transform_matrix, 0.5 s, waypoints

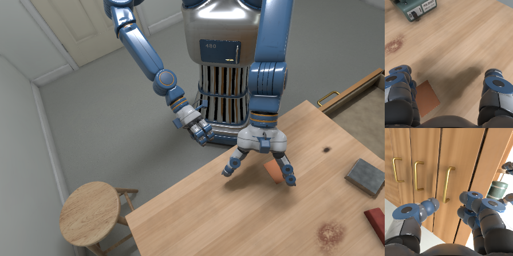R 660 21 94, 57 66 -49, 27 41 87, 30, tips 0 -27 115, 15 26 117, -15 26 117. L 782 190 199, 70 6 -71, 9 -100 0, 115, tips 0 72 116, 15 -71 117, -15 -71 117. Camera 976 131 705, -49 -21 -85, -22 97 -11
right matrix: -0.775 0.274 0.569 0.660 0.630 0.415 0.657 0.021 -0.056 0.868 -0.494 0.094; gripper: 0.030; thumb: 0.000 -0.027 0.115; index: 0.015 0.026 0.117; middle: -0.015 0.026 0.117
left matrix: 0.706 0.087 0.703 0.782 0.063 -0.996 0.061 0.190 0.705 0.001 -0.709 0.199; gripper: 0.115; thumb: 0.000 0.072 0.116; index: 0.015 -0.071 0.117; middle: -0.015 -0.071 0.117

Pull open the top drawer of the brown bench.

right matrix: -0.705 0.246 0.665 0.674 0.709 0.241 0.663 0.035 0.002 0.939 -0.344 0.060; gripper: 0.033; thumb: 0.000 -0.029 0.117; index: 0.015 0.027 0.118; middle: -0.015 0.027 0.118
left matrix: 0.704 0.086 0.705 0.784 0.060 -0.996 0.063 0.189 0.708 -0.002 -0.706 0.193
